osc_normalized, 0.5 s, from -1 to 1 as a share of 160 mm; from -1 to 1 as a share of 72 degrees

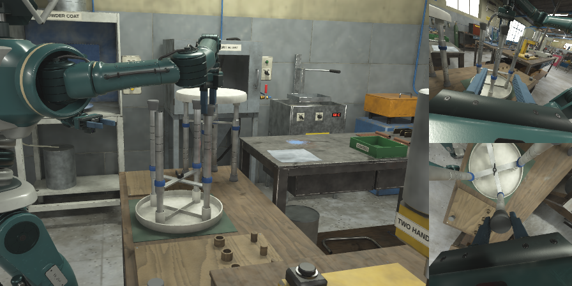R 520 -316 400, 0 0 -100, 99 12 0, 40. L 458 143 292, 12 -99 0, -99 -12 0, 56. Base. Camera -476 -1082 607, 78 58 -25, 60 -80 2

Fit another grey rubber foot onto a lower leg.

[0.006, 0.004, -0.056, 0.000, 0.000, 0.000, 0.98, 0.000, 0.000, 0.000, 0.000, 0.000, 0.000, -0.01, 0.000, 0.000, 0.000]
